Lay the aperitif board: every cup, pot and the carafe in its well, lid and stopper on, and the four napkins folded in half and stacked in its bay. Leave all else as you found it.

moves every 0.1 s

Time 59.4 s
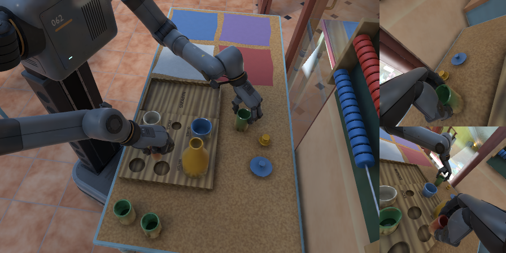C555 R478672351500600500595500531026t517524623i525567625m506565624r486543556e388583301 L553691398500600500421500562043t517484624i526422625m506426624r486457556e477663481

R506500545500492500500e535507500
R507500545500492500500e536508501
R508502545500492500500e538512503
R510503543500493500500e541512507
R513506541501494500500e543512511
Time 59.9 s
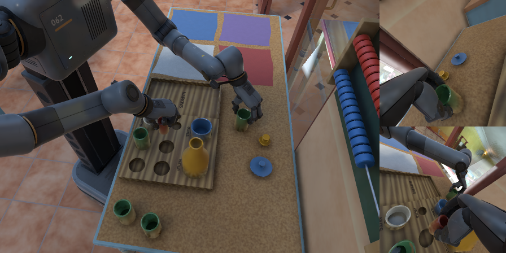C555 R482673375500600500589500545026t517524623i525567625m506565624r486543556e409588302 L553691398500600500421500562043t517484624i526422625m506426624r486457556e477662481

R516509539501494500500
R516515534500495500500
R514519528500497500500
R509522518500498499500
R505523509
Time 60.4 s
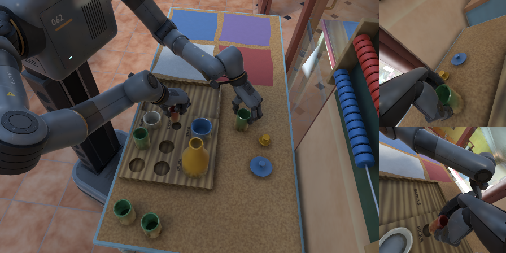C555 R490681394499600500585501553026t517524623i525567625m506565624r486543556e428598309 L553691399500600500421500562043t517484624i526422625m506426624r486457556e477662481

R502521503
R500518501
R499513500501499500500
R499508500
hold
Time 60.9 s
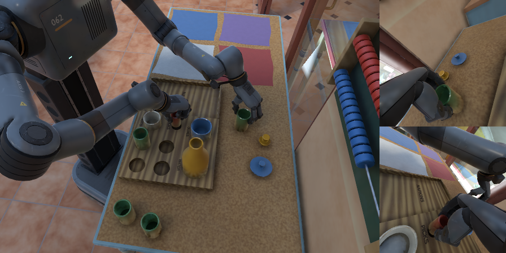C555 R491690395500600501584500554026t517524623i525567625m506565624r486543556e429606310 L553691398500600500421500562043t517484624i526422625m506426624r486457556e477662481

hold
hold
R501501498e501497500
R501502496500500499500
R501502497
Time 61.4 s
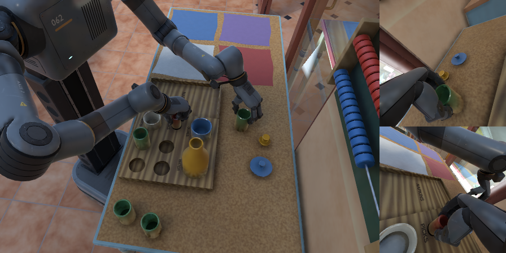C555 R491691394500600501584499554026t517524623i525567625m506565624r486543556e429605310 L553691398500600500421500562043t517484624i526422625m506426624r486457556e477662481

R500503499
R500503500501500500500
R500504500
R500505500
R500507500
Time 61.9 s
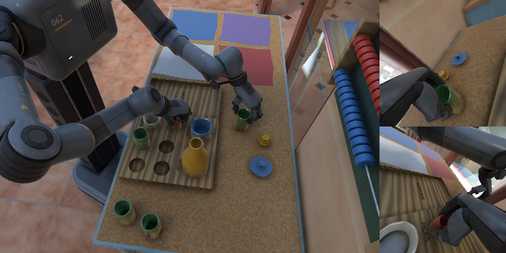C555 R491693394500600501584499554026t517524623i525567625m506565624r486543556e428607310 L553691398500600500421500562043t517484624i526422625m506426624r486457556e477662481

R500507500
R499506500
R499505500
R500503500
R500503500
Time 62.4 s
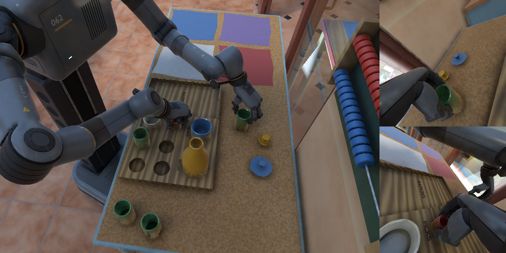C555 R491696394501600502584499554026t517524623i525567624m506565624r486543556e428610311 L553691398500600500421500562043t517484624i526422625m506426624r486457556e477662481

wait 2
Rt501510498i500495499m500497499
Rt500503500i500498500m500499500
Rt500499500i500501500m500501500
Rt500499500i500501500m500501500
Rt500499500i500502500m500502500
Rt500498500i500502500m500503500
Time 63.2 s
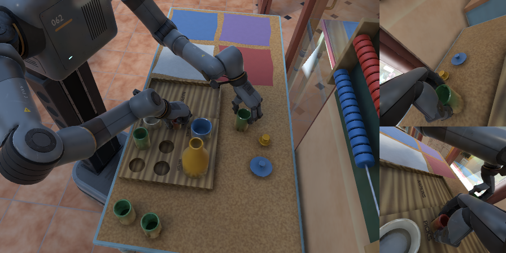C555 R491696394500600501584499554030t516521624i525569625m506566624r486543556e428610311 L553691398500600500421500562043t517484624i526422625m506426624r486457556e477663481

Rt500495500i501506500m500507500r500499502
Rt500490500i501511500m500513500r500499505
R500500500i501511500m500512500r500498507
Rm500508500r500498506
Rt501499500r500499505
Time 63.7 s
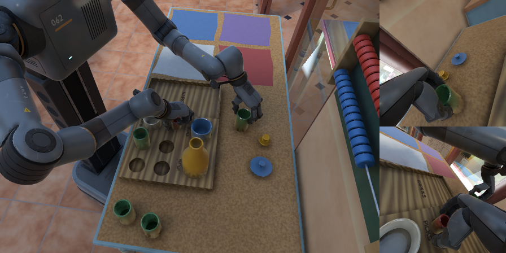C555 R491697394500600501584499554053t516512624i527581625m506581625r487540563e428610311 L553691398500600500421500562043t517484624i526422625m506426624r486457556e477662481

hold
hold
Rr500500501
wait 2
R500497500t500495500i500505500m500505500
R500492500t500491500i501509500m500509500
R500486500m500508500
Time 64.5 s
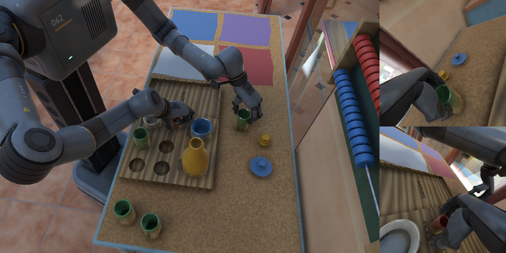C555 R491695394501600501584499554063t517507624i527587625m506586625r487540566e428609310 L553691398500600500421500562043t517484624i526422625m506426624r486457556e477662481

R500480500
R500474499
R500468498500501500500e500471497
R498464491500502500500
R496465482499504500500
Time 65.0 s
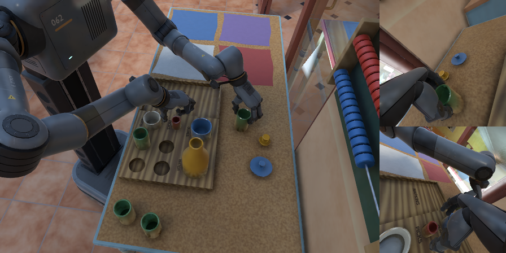C555 R491680392501600502585498552071t517503624i528591625m506591625r487540566e426596308 L553691399500600500421500562043t517484624i526422625m506426624r486457556e477662481

R494475470499506500500
R492486461500507501500
R491493457500508501500 L500496500
R492495456500508500500 L500492500
R491497457500508500500e465487494 L500486500
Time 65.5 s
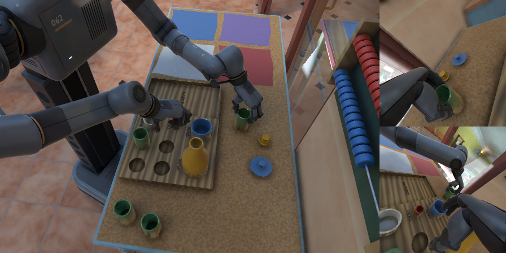C555 R487672374501600501591499542071t517503624i528591625m506591625r487540566e407587302 L553690398500600500421500562043t517484624i526422625m506426624r486457556e477662481

R491498457500508501500 L499480500
R491497457499508501500 L500472500
R491497456499508501500 L499467500
R491497456500508500500 L495464499e512494499
R491497456499508500500 L488465498500502500500
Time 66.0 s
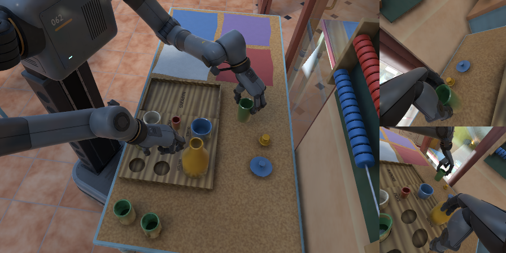C555 R482670348500600501597499526071t517503624i528591625m506591625r487540566e389581301 L552675398500600500421500561043t517484624i526422625m506426624r486457556e482660480

R492497457499508500500 L478472496500504501500
R492497457499509501500 L469482494500505501500
R492498456500509501500 L463492493500506500500
R493499456500509500500 L462497493500507500500
R495501456499509500500 L461499493500507501500
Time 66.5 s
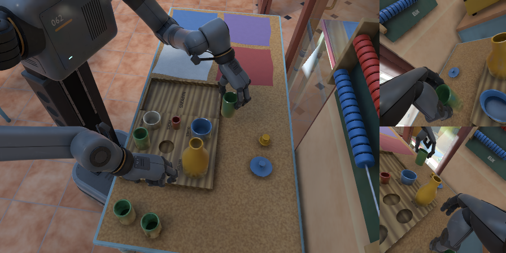C555 R477669324500600500599500510071t517503624i528591625m506591625r487540566e376578303 L535666395500600500428500569043t517484624i526422625m506426624r486457556e479661482

R496502457499509500500 L461499493500506501500
R497505460500508500500 L462500493500506501500
R498509466500507500500e502499500 L462500494500507500500
R498514476499505500500 L461500493500507500500
R499518485499503500500 L461500492500507501500
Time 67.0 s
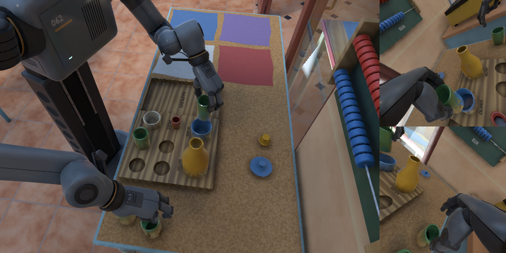C555 R476672305500600500600500497071t517503624i528591625m506591625r487540566e375578303 L516666392500600500436501577043t517484624i526422625m506426624r486457556e472664484

R499519493 L462499490500507501500
R500517497500501500500 L463500487500506501500
R500512499 L465501482500506501500
R500507500 L468501478500507500500
L471501475500507500500
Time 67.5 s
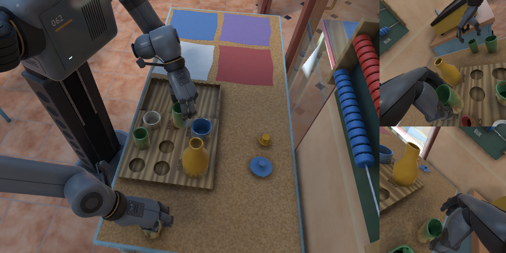C555 R476681302500600500600500495071t517503624i528591625m506591625r487540566e378582302 L494667384500600500447500585043t517484624i526422625m506426624r486457556e470666480

L474504473500506500500
R500500500 L478511475500505501500
L482518481500504501500
L489523489
L495524496
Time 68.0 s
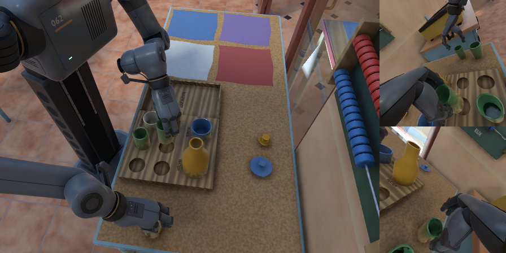C555 R476681302500600500600500495071t517503624i528591625m506591625r487540566e378582302 L483674372499600500454499589043t517484624i526422625m506426624r486457556e469667474

L499521500
L500517501
L500512500
L500507500t501481497
L500503500
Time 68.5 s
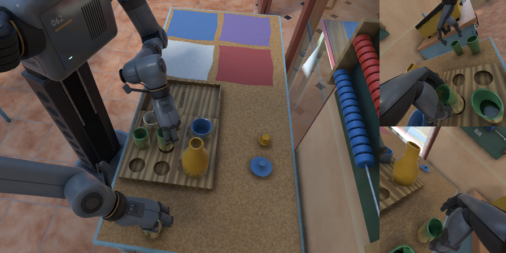C555 R476681302500600500600500495071t517503624i528591625m506591625r487540566e378582302 L483683372499600500454499589043t517484624i526422625m506426624r486457556e467668477

hold
hold
hold
L500500501
L500501501
L500503500499501500500
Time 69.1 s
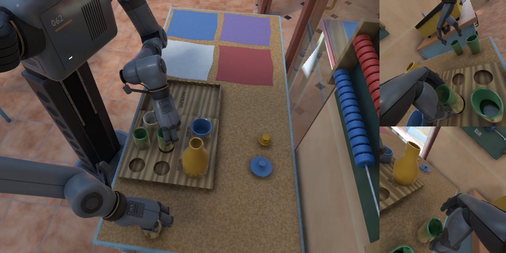C555 R476681302500600500600500495071t517503624i528591625m506591625r487540566e378582302 L483683372499600500454500589043t516484624i526422625m506426624r486457556e466668478

L499504500
L500504501
L500504500
L500505500
L500506500
